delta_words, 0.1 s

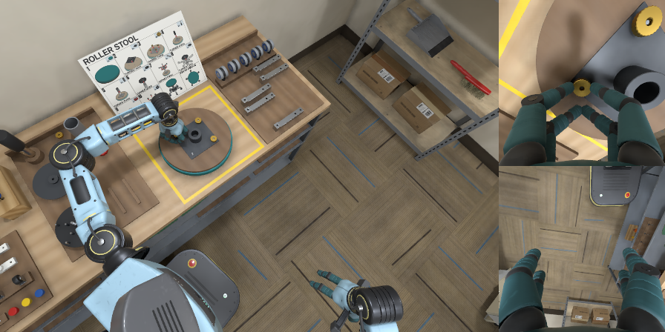R 309 812 -63, 0 100 0, -75 0 66, 112, tips 19 -66 131, 19 66 131, -19 66 131, -19 -66 131. L -203 1012 493, 0 100 0, 99 0 -15, 20, tips 18 18 131, 19 -18 131, -19 -6 128, -19 6 128. Base. Camera 1861, 8 93 35, 100 -9 0

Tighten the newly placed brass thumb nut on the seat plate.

R right 0 tipaway 0 L left 10 away 6 cw 37 close 15t500490497i500515495m500505497r500494498 B500500500
